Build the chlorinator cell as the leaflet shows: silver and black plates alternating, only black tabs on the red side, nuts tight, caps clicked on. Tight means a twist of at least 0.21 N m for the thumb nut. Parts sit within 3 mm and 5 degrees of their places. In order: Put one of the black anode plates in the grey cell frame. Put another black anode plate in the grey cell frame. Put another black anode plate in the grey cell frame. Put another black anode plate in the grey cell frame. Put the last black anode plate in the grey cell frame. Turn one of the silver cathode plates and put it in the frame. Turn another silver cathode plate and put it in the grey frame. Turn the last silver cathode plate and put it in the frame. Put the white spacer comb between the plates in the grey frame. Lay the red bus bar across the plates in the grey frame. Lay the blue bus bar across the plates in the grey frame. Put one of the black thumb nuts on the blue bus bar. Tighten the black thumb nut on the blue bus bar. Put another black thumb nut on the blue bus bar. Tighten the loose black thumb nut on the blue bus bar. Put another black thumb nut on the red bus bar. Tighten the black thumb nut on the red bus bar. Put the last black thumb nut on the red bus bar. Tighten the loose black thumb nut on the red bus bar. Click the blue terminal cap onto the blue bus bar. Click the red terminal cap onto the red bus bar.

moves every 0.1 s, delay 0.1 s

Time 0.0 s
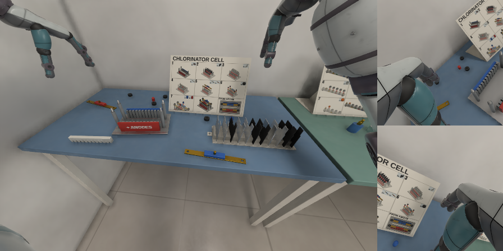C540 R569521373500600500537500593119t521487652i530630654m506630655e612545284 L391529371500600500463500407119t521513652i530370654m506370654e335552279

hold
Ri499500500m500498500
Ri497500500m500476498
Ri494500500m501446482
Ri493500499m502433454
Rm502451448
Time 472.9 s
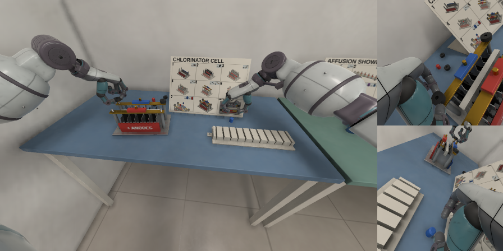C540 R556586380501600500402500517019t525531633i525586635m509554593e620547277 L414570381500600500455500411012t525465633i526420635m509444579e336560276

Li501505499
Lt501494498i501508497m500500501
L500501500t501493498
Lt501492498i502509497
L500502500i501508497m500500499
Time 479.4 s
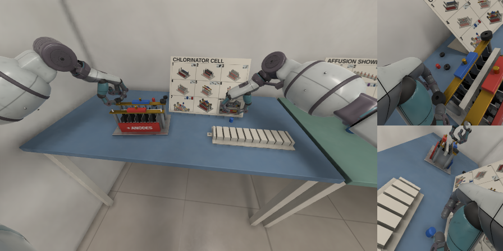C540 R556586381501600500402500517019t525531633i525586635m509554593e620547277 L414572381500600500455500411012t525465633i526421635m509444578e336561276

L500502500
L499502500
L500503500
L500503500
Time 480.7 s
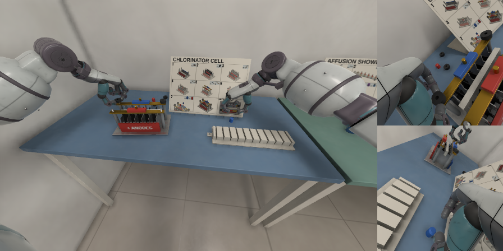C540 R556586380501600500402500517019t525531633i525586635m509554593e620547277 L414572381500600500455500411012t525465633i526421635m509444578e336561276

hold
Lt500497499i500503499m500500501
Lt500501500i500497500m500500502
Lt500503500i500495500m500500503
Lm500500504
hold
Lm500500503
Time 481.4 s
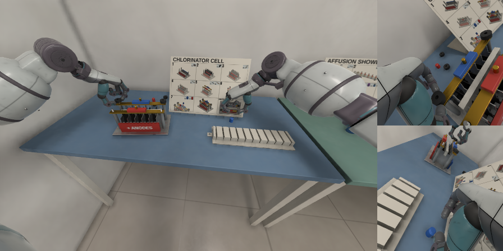C540 R556586381501600500402500517019t525531633i525586635m509554593e620547277 L414572381500600500455500411017t525468633i526417635m509444582e336561276

hold
Lt500498500i500503500
Lt500495499i500506499m500500501
Lt501492499i501509499m500500501
Lt499493498i501508498
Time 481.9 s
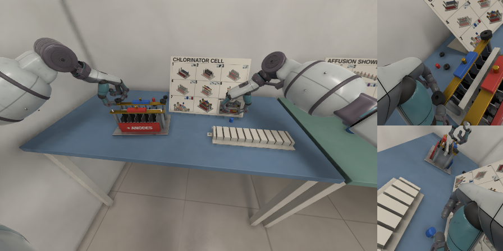C540 R556586381501600500402500517019t525531633i525586635m509554593e620547277 L414572381500600500455500411014t525466633i526419634m509444584e336561276

Li502506498m500500501
Lt497494498i503506498
Lt496493498i504507498
Lt495493499i505507498m500500501
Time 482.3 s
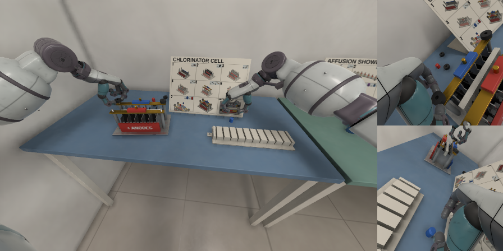C540 R556586381501600500402500517019t525531633i525586635m509554593e620547277 L414572381500600500455500411012t524465633i527421635m509444586e336561276

Lt494492498i505508497
Lt495491498i505509497
Lt496491498i504509497
Lt498491499
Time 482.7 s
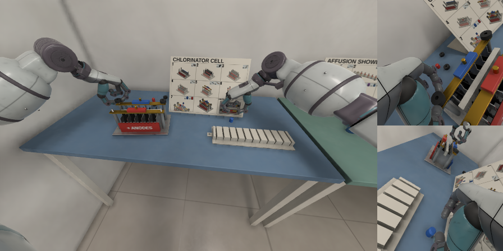C540 R556586381501600500402500517019t525531633i525586635m509554593e620547277 L414572381500600500455500411009t516463633i535423635m509444586e336561276

Lt496497500i502503500
Lt496500500i502500500
Lt496502500i503498500
Lt499504499i500496499
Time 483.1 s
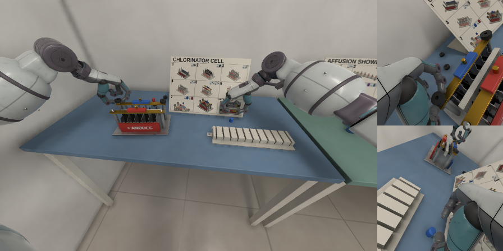C540 R556586381501600500402500517019t525531633i525586635m509554593e620547277 L414572381500600500455500411005t510460634i541425635m509444586e336561276

Lt506505500i494494500
Lt513505500i489494500
Lt515504500i486495500
Lt511502500i491499500
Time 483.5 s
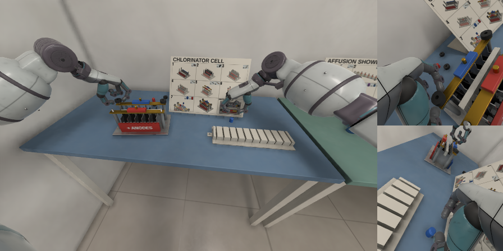C540 R556586381501600500402500517019t525531633i525586635m509554593e620547277 L414572381500600500455500411013t515465634i536419635m509444586e336561276

Lt505498499i495504499
Lt502494499i499508499
Lt500493498i500508498
Lt499494499i501507498
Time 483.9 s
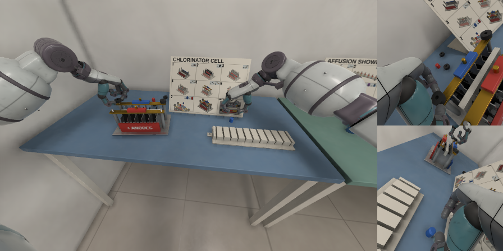C540 R556586381501600500402500517019t525531633i525586635m509554593e620547277 L414572381500600500455500411013t525465633i526420634m509444586e336561276

Lt498494499i502506498
Lt497494498i504507498
Lt495493498i505507498
Lt494492498i505508498
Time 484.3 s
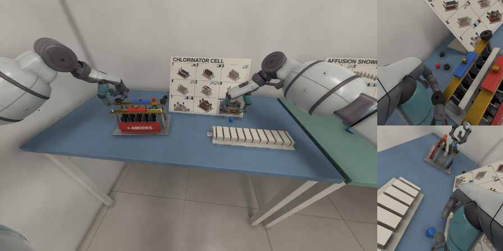C540 R556586381501600500402500517019t525531633i525586635m509554593e620547277 L414572381500600500455500411012t523464634i529421635m509444586e336561276

Lt494492498i505509497
Lt495491498i504509497
Lt497491498i503509497
Lt499491499
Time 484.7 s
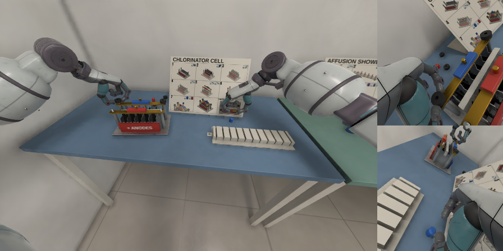C540 R556586381501600500402500517019t525531633i525586635m509554593e620547277 L414572381500600500455500411007t514462633i538424635m509444586e336561276

Lt497499500i503501500
Lt496502500i503498500
Lt497504500
Lt503505500i497496500
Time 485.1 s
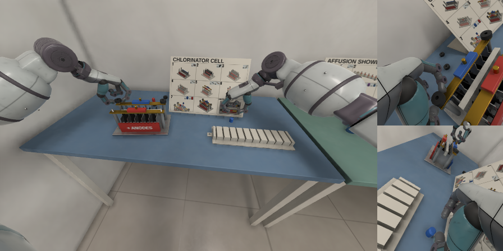C540 R556586381501600500402500517019t525531633i525586635m509554593e620547277 L414572381500600500455500411007t509461634i542424635m509444586e336561276

Lt510505500i490494500
Lt515504500i486494500
Lt513502499i488497499
Lt507499499i493502499
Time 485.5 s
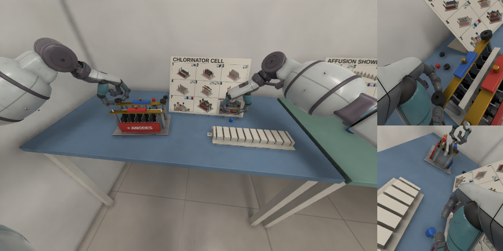C540 R556586381501600500402500517019t525531633i525586635m509554593e620547277 L414572381500600500455500411015t521466634i531417635m509444586e336561276

Lt503496499i498506499
Lt501493499i500509499
Lt499493499
L500501500i502507498
L500501500t497494498i503506497
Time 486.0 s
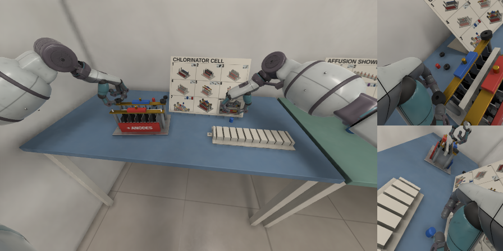C540 R556586380501600500402500517019t525531633i525586635m509554593e620547277 L414572381500600500455500411012t525465633i526421635m509444586e336561276

Lt496493498i505507497
Lt495493498i505508497
Lt495492498i505508498
Lt495491499i504509498
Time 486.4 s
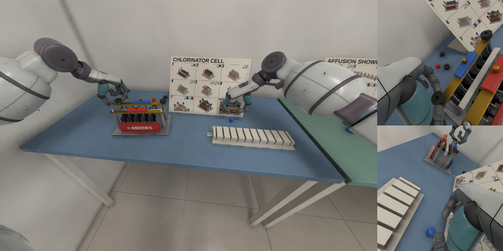C540 R556586381501600500402500517019t525531633i525586635m509554593e620547277 L414572381500600500455500411011t520464633i531421635m509444586e336561276

Lt496491499i503509498
Lt498491499i502509498
Lt497498500i503503499
Lt496502500i503499499
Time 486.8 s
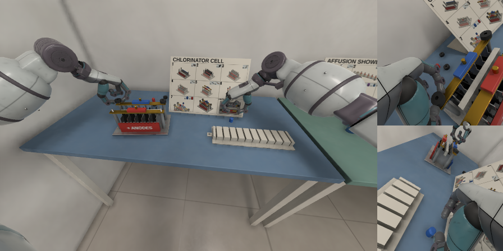C540 R556586381501600500402500517019t525531633i525586635m509554593e620547277 L414572381500600500455500411005t512460633i539425635m509444586e336561276

Lt497503500i502497499
Lt501504500i499496500
Lt508505500i493494500
Lt514505500i488494500
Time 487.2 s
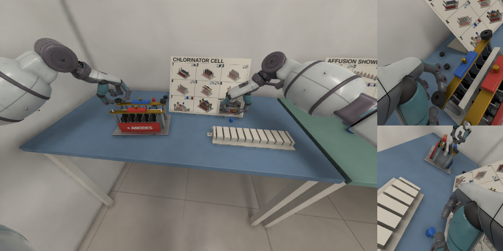C540 R556586380501600500402500517019t525531633i525586635m509554593e620547277 L414572381500600500455500411008t509462634i542423634m509444586e336561276

Lt514504500i487496500
Lt509501500i491500500
Lt504497499i496504499
Lt502493498i500508498
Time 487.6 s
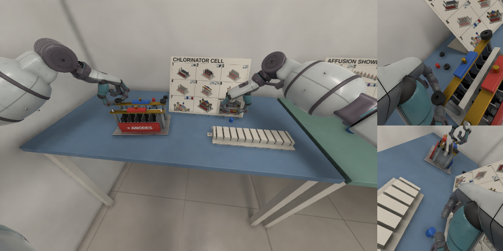C540 R556586381501600500402500517019t525531633i525586635m509554593e620547277 L414572381500600500455500411016t524467634i527417635m509444586e336561276

Lt500492498i501508498
Lt499493499
Lt498494499i502506499
Lt497493498i504506498
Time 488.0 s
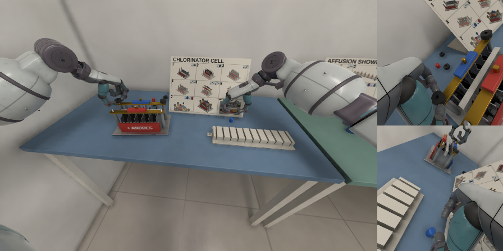C540 R556586381501600500402500517019t525531633i525586635m509554593e620547277 L414572381500600500455500411012t524465634i527421634m509444586e336561276

Lt496492498i505507498
Lt495492498i505508498
Lt495491498i505508498
Lt496491498i504509498
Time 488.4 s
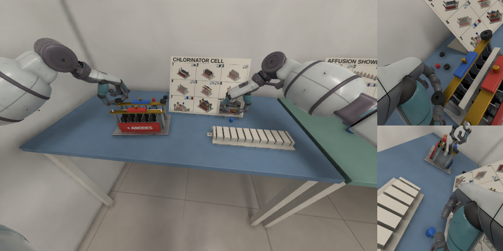C540 R556586381501600500402500517019t525531633i525586635m509554593e620547277 L414572381500600500455500411010t519464634i533422635m509444586e336561276

Lt497491498
Lt497497499i503503499
Lt496500499i503500499
Lt496502500i503498500
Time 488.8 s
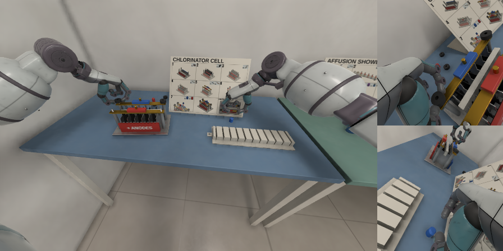C540 R556586381501600500402500517019t525531633i525586635m509554593e620547277 L414572381500600500455500411005t512460634i540425635m509444586e336561276

Lt498503500i501497500
Lt505505500i496495500
Lt511505500i489494500
Lt515504500i486494500
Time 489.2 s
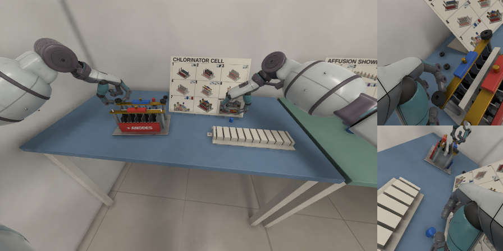C540 R556586380501600500402500517019t525531633i525586635m509554593e620547277 L414572381500600500455500411010t510463633i541422635m509444586e336561276

Lt512502500i489498500
Lt506499499i494503499
Lt502495499i498507498
Lt501492499i501508498
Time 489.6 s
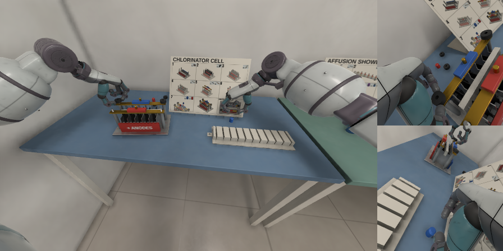C540 R556586381501600500402500517019t525531633i525586635m509554593e620547277 L414572381500600500455500411015t525467633i527418635m509444586e336561276

Lt499493499i501507498
Lt498494499i502506499
Lt497494498i503506498
Lt496493498i505507498
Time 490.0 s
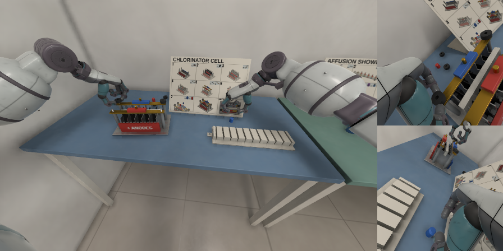C540 R556586381501600500402500517019t525531633i525586635m509554593e620547277 L414572381500600500455500411012t524465634i527421635m509444586e336561276

Lt495492498i506508498
Lt494492498i505508497
Lt495491498i504509497
Lt497491498i503509497
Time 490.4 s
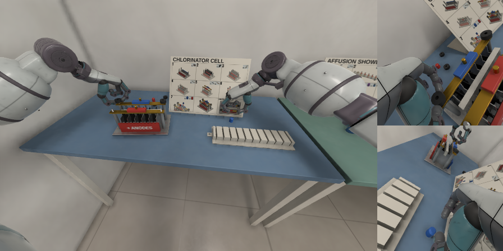C540 R556586381501600500402500517019t525531633i525586635m509554593e620547277 L414572381500600500455500411009t516463634i535423635m509444586e336561276

Lt498491498
Lt497498500i502502500
Lt496502500i503498500
Lt497503500
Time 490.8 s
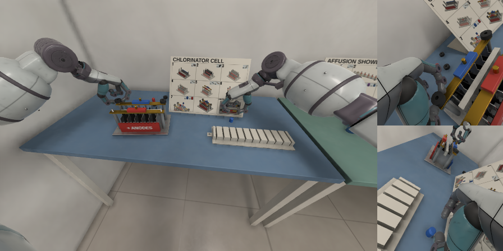C540 R556586381501600500402500517019t525531633i525586635m509554593e620547277 L414572381500600500455500411005t511460634i541425635m509444586e336561276

Lt502504500i498496500
Lt509505500i492494500
Lt514505500i486494500
Lt513504500i487496500
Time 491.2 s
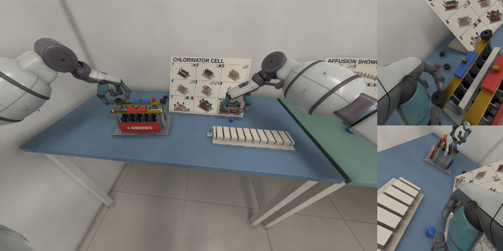C540 R556586381501600500402500517019t525531633i525586635m509554593e620547277 L414572381500600500455500411013t515465633i537419635m509444586e336561276

Lt508500499i492501499
Lt503496499i497505499
Lt501493498i500508498
Lt500493499i501508498
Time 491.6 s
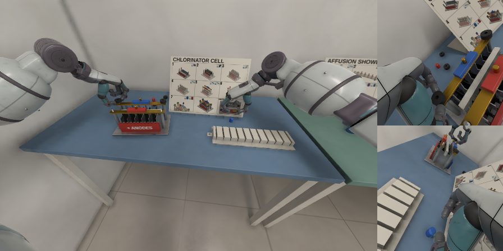C540 R556586381501600500402500517019t525531633i525586635m509554593e620547277 L414572381500600500455500411014t525466633i526420634m509444586e336561276

Lt499494499i502507498
L500500500t498494499i503507498
Lt496493498i504507498
Lt495492498i505507498
Lt495492498i505508498
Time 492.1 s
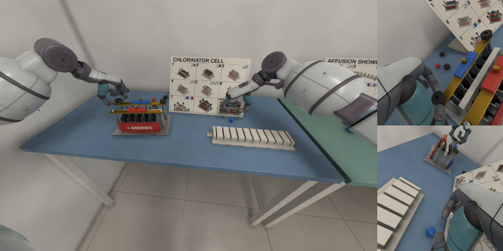C540 R556586381501600500402500517019t525531633i525586635m509554593e620547277 L414572381500600500455500411012t522465634i529421635m509444586e336561276

Lt496491498i505509497
Lt496490498i503509497
Li502509497
Lt497497500i503503500
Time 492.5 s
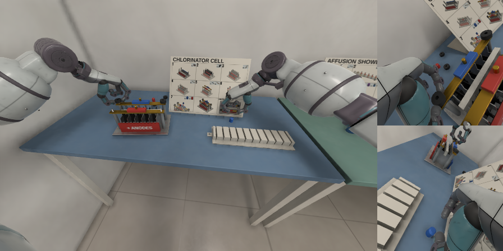C540 R556586381501600500402500517019t525531633i525586635m509554593e620547277 L414572381500600500455500411008t514462633i538423635m509444586e336561276

Lt497501500i503500500
Lt496502500i502498500
Lt500504500i500497499
Lt506505500i494495500
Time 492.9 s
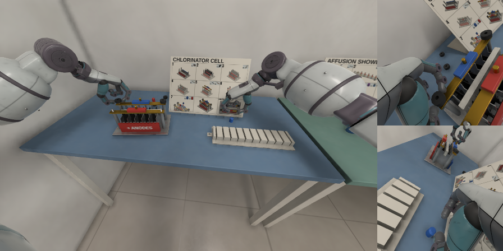C540 R556586381501600500402500517019t525531633i525586635m509554593e620547277 L414572381500600500455500411007t509461633i542424635m509444586e336561276

Lt513505500i489494500
Lt514504500i486495500
Lt510501499i490499499
Lt505498499i495504499
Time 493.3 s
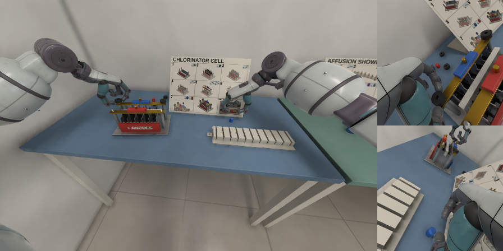C540 R556586381501600500402500517019t525531633i525586635m509554593e620547277 L414572381500600500455500411015t520467633i531417635m509444586e336561276

Lt502494499i499508499
Lt501492499i500508499
Lt499493499i501507498
Li503506498
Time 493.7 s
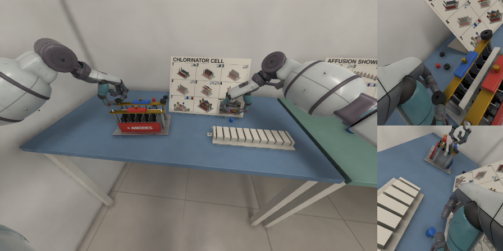C540 R556586381501600500402500517019t525531633i525586635m509554593e620547277 L414572381500600500455500411013t524466634i526421635m509444586e336561276

Lt497493498i504506498
Lt496493498i505507498
Lt495492498i505508497
Lt495491498i505508497
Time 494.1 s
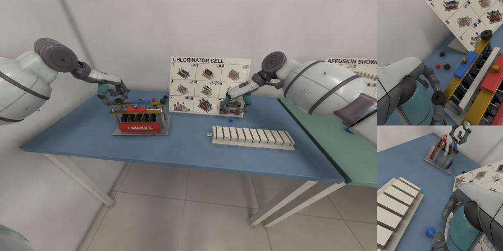C540 R556586381501600500402500517019t525531633i525586635m509554593e620547277 L414572381500600500455500411011t520464634i531421635m509444586e336561276

Lt496490498i504509497
Lt497491498
Lt499492499i500508498
Lt497500500i503501500
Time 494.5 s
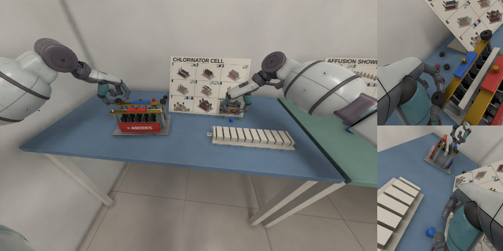C540 R556586381501600500402500517019t525531633i525586635m509554593e620547277 L414572381500600500455500411005t512460633i539425635m509444586e336561276

Lt496502500i504498500
Lt497504499i502497499
Lt503505500i497495500
Lt511505500i491494500
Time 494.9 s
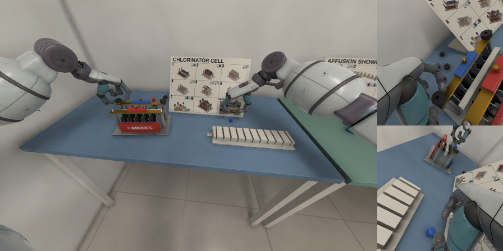C540 R556586380501600500402500517019t525531633i525586635m509554593e620547277 L414572381500600500455500411008t508462633i542423635m509444586e336561276

Lt515504500i487494500
Lt513502500i488497500
Lt507499499i493502499
Lt503496499i498506499
